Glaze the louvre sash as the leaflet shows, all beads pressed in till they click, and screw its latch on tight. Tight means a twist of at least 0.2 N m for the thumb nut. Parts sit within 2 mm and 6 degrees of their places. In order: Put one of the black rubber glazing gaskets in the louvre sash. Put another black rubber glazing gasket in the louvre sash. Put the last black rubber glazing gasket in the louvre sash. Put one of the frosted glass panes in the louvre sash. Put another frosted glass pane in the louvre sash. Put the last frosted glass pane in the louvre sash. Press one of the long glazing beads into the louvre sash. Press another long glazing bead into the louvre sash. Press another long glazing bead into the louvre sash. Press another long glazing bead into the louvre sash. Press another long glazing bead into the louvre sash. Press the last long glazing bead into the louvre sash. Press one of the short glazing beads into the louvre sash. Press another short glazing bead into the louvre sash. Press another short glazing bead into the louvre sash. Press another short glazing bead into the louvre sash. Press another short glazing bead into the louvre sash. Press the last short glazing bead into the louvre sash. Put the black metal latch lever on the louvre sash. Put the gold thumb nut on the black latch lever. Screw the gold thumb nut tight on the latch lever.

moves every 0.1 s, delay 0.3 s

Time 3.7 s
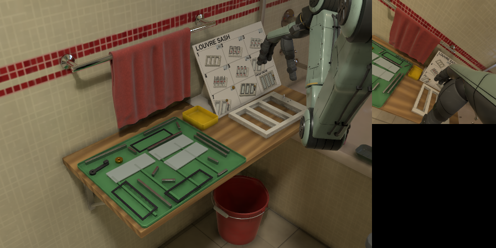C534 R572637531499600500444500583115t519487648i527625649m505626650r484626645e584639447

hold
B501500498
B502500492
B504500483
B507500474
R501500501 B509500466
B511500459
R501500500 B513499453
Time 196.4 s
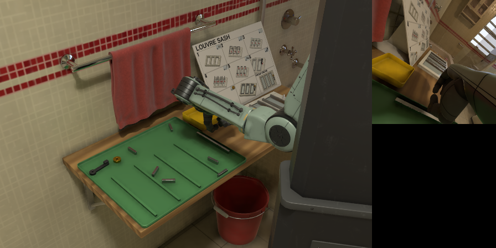C534 R528698533510599509580486559000t522544629i524569631m508552589r486549580e564640450

R500506500
R500502500
hold
hold
R500506500
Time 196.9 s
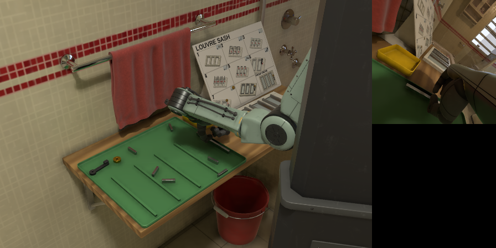C534 R524706531510599508580487559000t522544629i524569631m508552589r486549580e562639450

R500512500
R500512500
R501508500
R501504500
hold
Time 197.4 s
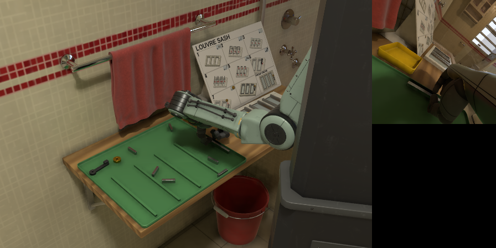C534 R524708531510599508580487559000t522544629i524569631m508552589r486549580e562639451

hold
Rt500501500i500498500
Rt500505500i501495500
hold
Rt500500499i500499499
Rt500502498i500497497m500500499r500500499
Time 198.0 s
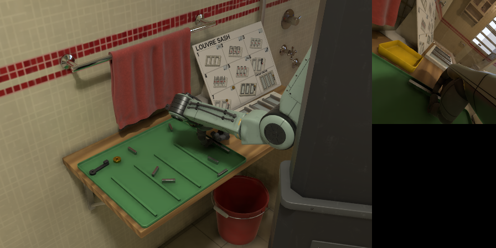C534 R524711531510599508580487559000t522545629i524569631m508552589r486549580e562639451

Rt501504497i501495497m500500496r500500496
R499500500t501505497i501495497
R497499498m500500496r500500496
R495499496m500500496r500500497
R495500497m500500496r500500497
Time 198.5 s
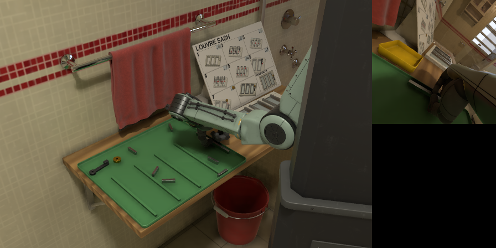C534 R525711531510599508580487559000t522545629i525567631m508552588r486549578e562639451

R497501498m500500496r500501497
hold
Rm500500496r500501497
R500500500
Rm500501497r500501497
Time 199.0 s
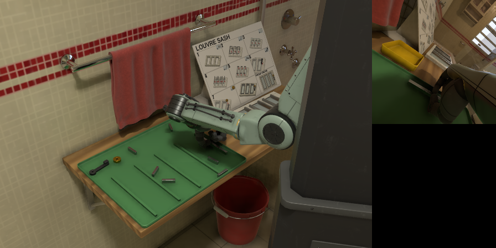C534 R523711529510599508580487559000t522545629i525567631m508552581r486549572e561638451

Rt501504498i501496498m500501499
Rt500501499i500499499m500500501r500500501
Rt500499500i500501500
hold
Rt500498500i500501500
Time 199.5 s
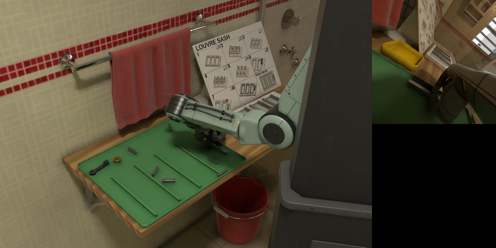C534 R523711529510599508580487559000t522545629i525567631m508553576r486551568e561638451

Rt500496500i499504500m500499504r500499503
Rm500500507r500499506
Rm500500507r500499507
R500499500i500501500m500500507r500499506
R500496500m500499504
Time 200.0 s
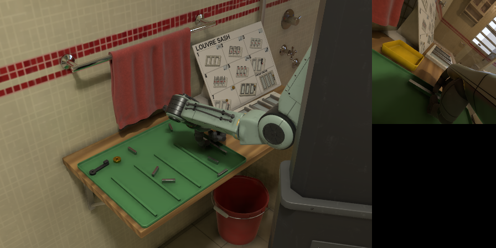C534 R522711529510599508580487559000t522542628i524570631m508552580r486549572e561638451

R500493500m500500503
R500493500
R500495500
Rr500500501
hold
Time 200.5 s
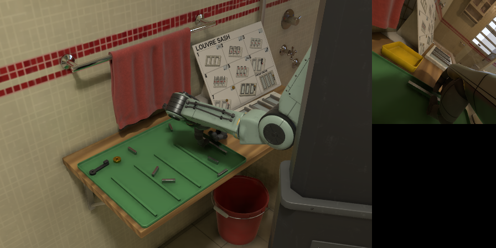C534 R522709529510599508579487559003t522540628i524572631m508552589r486548579e561639451

hold
R500503500500501500500
R500507500
R500508500499501500500
R500506499
R500503500500500500500
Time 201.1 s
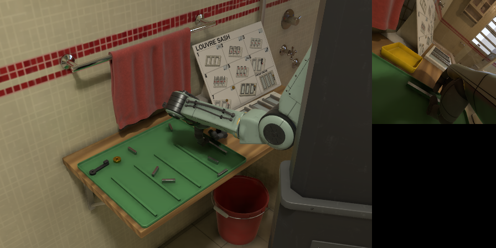C534 R522708529510599508580487559003t522540628i524572631m508552589r486548580e561638451

hold
R500499500
hold
Rt500501500i500498500
Rt500505500i501495500
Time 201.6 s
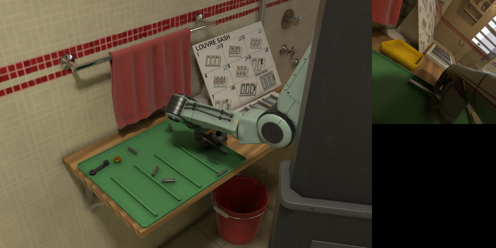C534 R522711529510599507580488558003t522540628i524572631m508552589r486548580e560638452

hold
Rt500504500i501495500
Rt500503500i500495500
Rt500499500i500499499
Rt500502498i500497497m500500499r500500498
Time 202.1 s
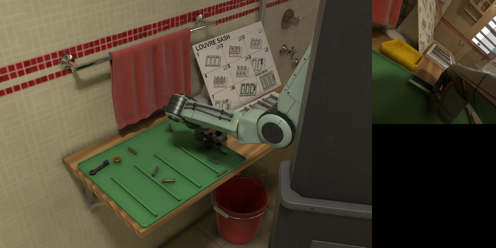C534 R522711529510599507580488558000t522545628i525568631m508552589r486548580e560638451

Rt501504497i501496497m500500496r500500496
hold
R500498500t501505498i501495498m500500496r500500496
R500495499m500500496r500500497
R500493499m500500496r500500497
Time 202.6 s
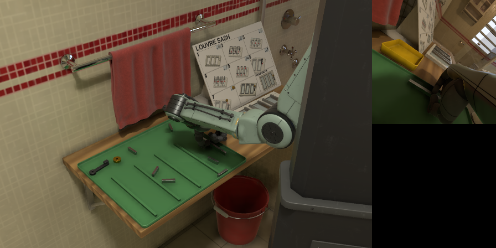C534 R522711529510599507580488558000t522544628i525567631m508552586r486548577e560638451

R501490500m500500496r500501497
R501481501
R503473503m500500496r500501497
R514476512
R527485522m500501498r500501497
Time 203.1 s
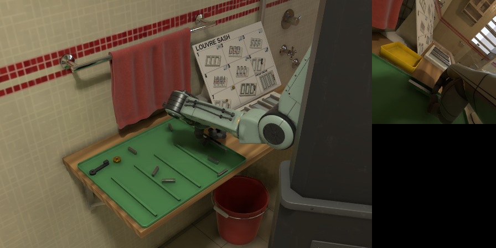C534 R523707529510599507580488558000t522544628i525566631m508552580r486549572e561638451

R535493528
R537498531500501501500m500502499r500502498
R538500531
R537500530
R538500529
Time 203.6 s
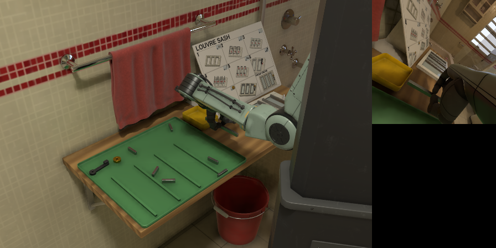C534 R535698539509599507580488558000t522544628i525566631m508553577r486550568e565639451

R538500530500500500500
R536500529
R532500526501501501500
R522507519
R512514511
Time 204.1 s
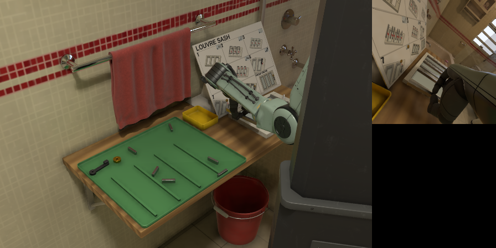C534 R555698555508600505581490558000t522544628i525566631m508554576r486552567e571639456

R504515504
R501510501
R500505500
hold
hold
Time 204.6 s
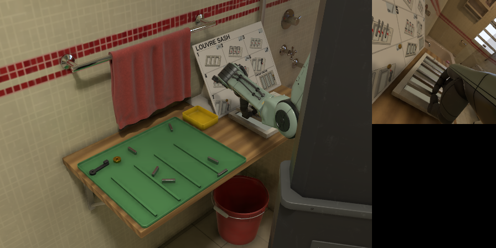C534 R564703562507600506582491557000t522544628i525566631m508554576r486552567e572638461

hold
R500504498
R500507496499501500500
R500506497
R499504500
R499503501501500501500
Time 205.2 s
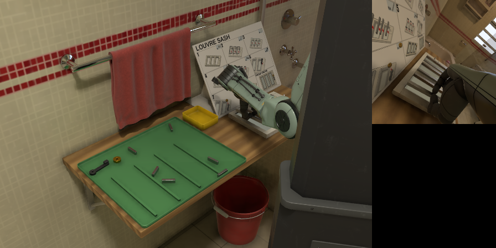C534 R564704562508600506582490557000t522544628i525566631m508554576r486552567e573638460

R499502501502500501500
R500501500502500502500
R500502499502500502500
R500502498502500502500
R499501498
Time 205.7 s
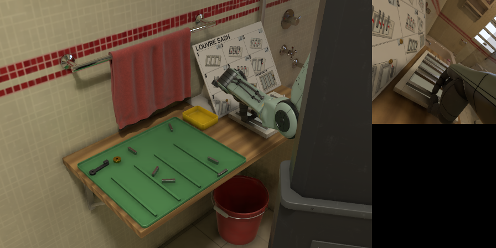C534 R564707562507600507582491556000t522544628i525566631m508554576r486552567e572638460

R499501499
hold
R500503499
R501506500
R501507500
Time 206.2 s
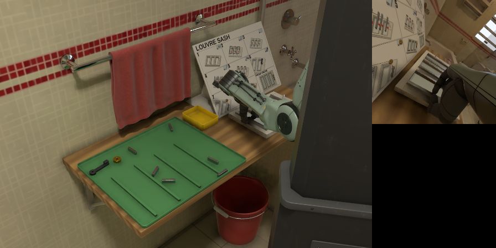C534 R563707561504599509582491556000t522544629i525566631m508554576r486552567e573639458

R500508499
hold
R501506499
R501502499
R501500499
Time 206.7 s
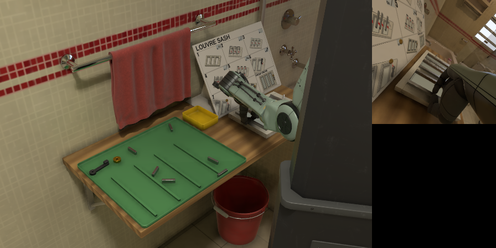C534 R563708561504599510582491556000t522545627i525567631m508554576r486552567e573639459

R502499500
R501498500
R501496499
R501494500
R501491500i501494497
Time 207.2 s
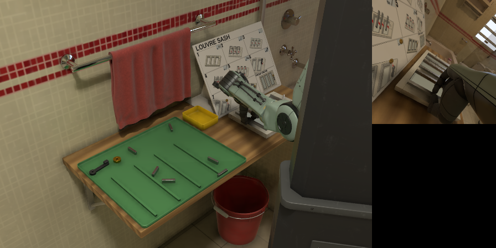C534 R563708561504599509582491556000t522544628i525566631m508554576r486552567e573639458

R501488500
R500491500t500505498
hold
hold
Ri500497499
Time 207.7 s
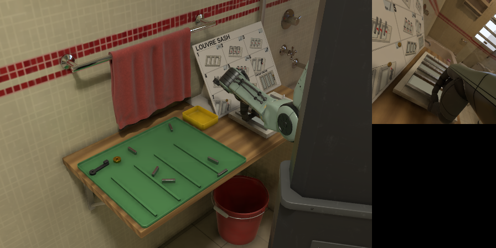C534 R564704561504599509582491556000t523547627i525562629m508554576r486552567e574639458

R500498500
R497487497500499500500t500501499i500500499m500500502r500499503
R492478492500497499500t500497500i499505500m500498508r500497507
R481484479500493499500t500495501i499508501m500496510r500498507
R471496466500489499500t500495501m499499509r500498508
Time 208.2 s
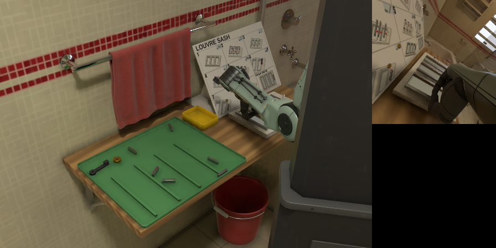C534 R563703561504599509582491556000t522548628i525562630m508554576r486552567e574639458

R466501460500488499500m499501506r500499506
R464501459499488499500m500500503
R462501459499487500500m500500502
R462501459499487500500
R463500459499487500500
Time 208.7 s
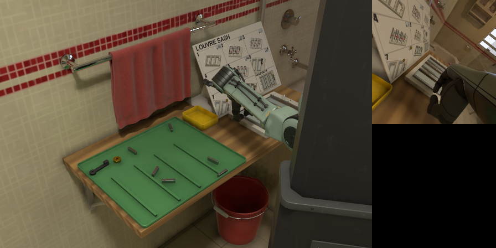C534 R552697549505599510573490567000t522542628i524571631m508552588r486548578e576642447

R464500459499487500500
R465500459499487500500
R465500459499487500500
R466501458499487499500
R465501459499487500500
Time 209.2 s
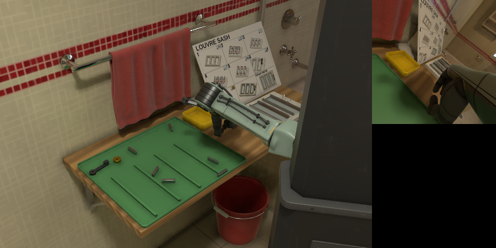C534 R531697526504599511555489583000t522542628i524571631m508552589r486548579e580643436

R464503459499487500500
R463503459499487500500
R464503459499487500500
R466503460499487500500
R467501462499488500500
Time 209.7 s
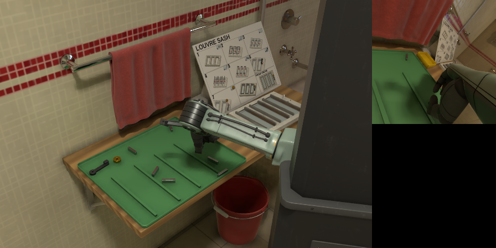C534 R512697504503599512533487593000t522542628i524571631m508552589r486548579e583644432

R469502465499489500500
R477511475499492500500
R487519486499496500500
R494519494499498500500
R498514498
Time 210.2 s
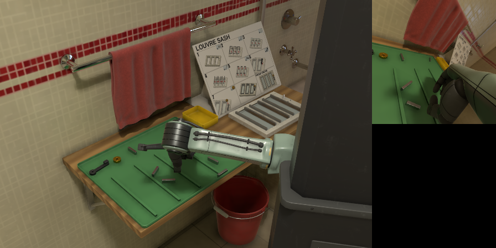C534 R494698483501599513511487598000t522542628i524571631m508552589r486548579e579643432

R500507499
hold
hold
hold
R496506502
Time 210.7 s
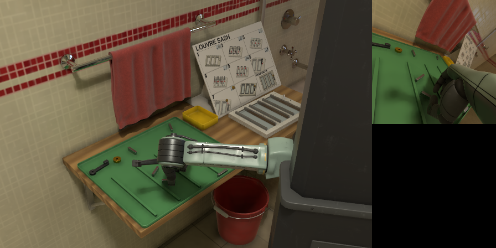C534 R490706480501599513507487599000t522542628i524571631m508552589r486548579e576643432

R492511504
R494511503
R497509502
R500505501
hold
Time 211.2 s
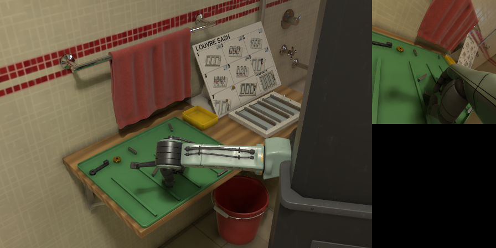C534 R488708480501599512507488599000t522542628i524571631m508552589r486548579e574643432

hold
Rt500503500i500497500
Rt500505500i500495500
hold
Rt500504500i501495500
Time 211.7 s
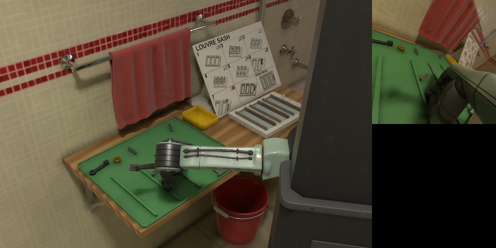C534 R488711481501599512507488599000t522542628i524571631m508552589r486548579e573643433

Rt500500499i500498499
Rt501502498i501496497m500500497r500501498
Rt501504497i501495496m500500496r500500496
Ri501496497m500500496
R500499500t500506498i501495498m500500496r500500497
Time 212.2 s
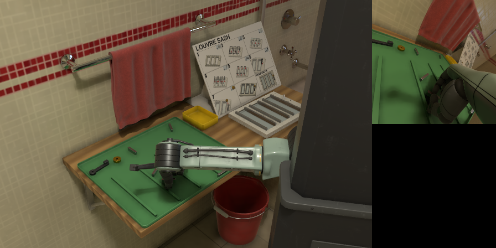C534 R488711481500599512507488599000t522545629i525567632m508552589r486548579e573643432

R500496500m500500496r500500497
R500493500m500500496r500500497
R500492500m500500496r500501497
R501485500m500500496r500501497
R502474500
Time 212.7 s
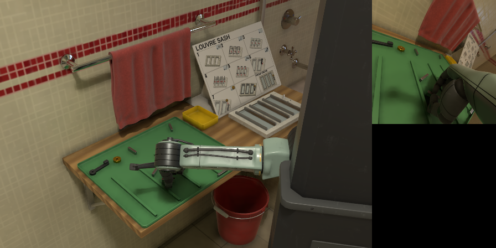C534 R488710481500599512507488599000t522545629i525567631m508552582r486549574e573643432

R510472508500499499500m500501497r500501497
R523481521500496498500
R535491531500494498500
R541498534500494498500m500501499r500502499
R542501534501494498500
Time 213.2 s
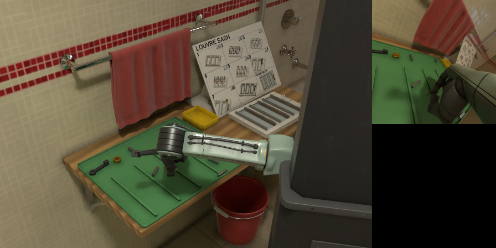C534 R491699483501599512505488599000t522545629i525567631m508553577r486550569e576643432

R542500533501494498500
R541500533501494497500
R541500533502494497500
R540501532502494498500
R538501531502494498500
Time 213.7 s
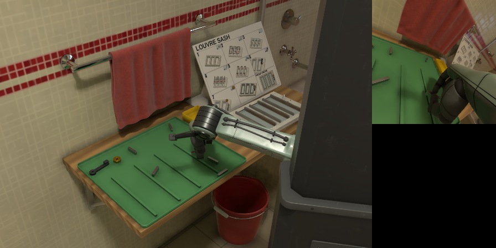C534 R513697501504599511493489599000t522545629i525567631m508554575r486552567e593643428

R536501531502495498500
R536500530501495498500
R537500530501495498500
R537500530502495498500
R537499529502495497500
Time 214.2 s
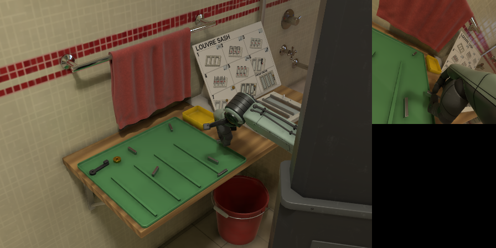C534 R534698519506599513481488598000t522545629i525567631m508554575r486552568e597642419

R538499529502494497500
R539499530501494498500
R540500532501494498500
R541500534502494497500
R542499534502494497500
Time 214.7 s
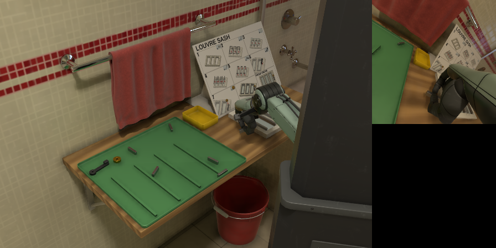C534 R555697535508599515470488595000t522545629i525567631m508554575r486552568e591643417

R542499534501494497500
R542500533501494497500
R541500533501494497500
R541499533501494497500
R541498535502494497500
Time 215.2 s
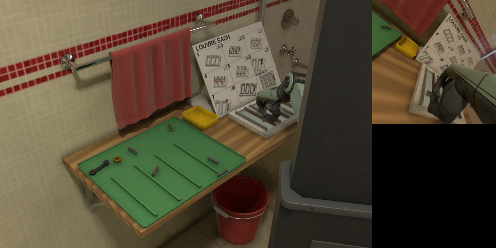C534 R578697553510598518458487590000t522545629i525567631m508554575r486552567e586644430

R540499535502494497500
R538498533501494498500
R534500527501495498500
R525508519501497498500
R515514512501498499500
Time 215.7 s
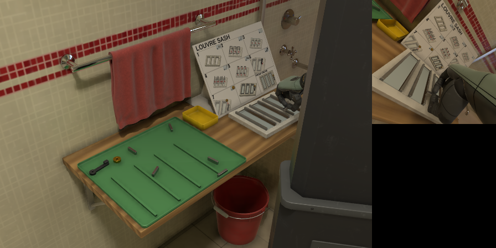C534 R601697572512597522447487584000t522545629i525567631m508554575r486552568e591641451

R506513505
R501509501
R500505499
hold
hold
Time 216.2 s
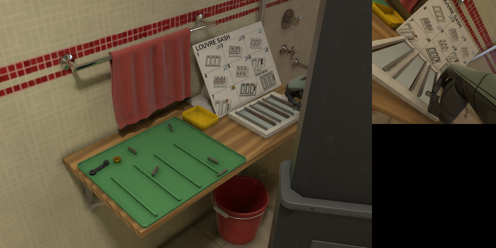C534 R610702580512597523443487581000t522545629i525567631m508554575r486552568e597637464

hold
R501503499501500505500
R503506498502500509500
R502506498502500506500
R499504499500500503500
R499504500496500506500
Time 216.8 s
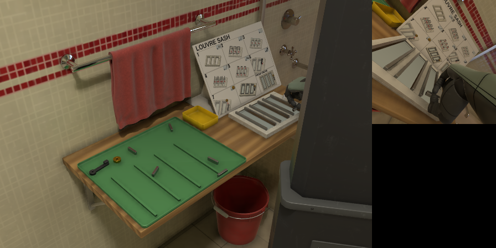C534 R610703580509597524443485581000t522545629i525567631m508554575r486552567e598637464

R501504501492500510500
R503504502490500512500t502505498
R504504502490500511500
R503504501493500507500
R502505500
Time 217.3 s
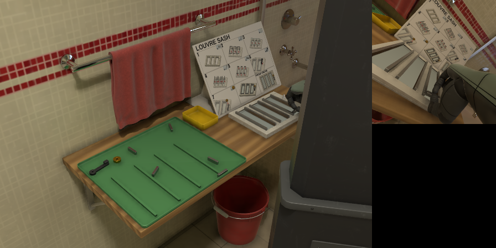C534 R610706579498598522445481582000t522545629i525567631m508554575r486552567e601635468

R501506499
R501507499
hold
hold
R500503499
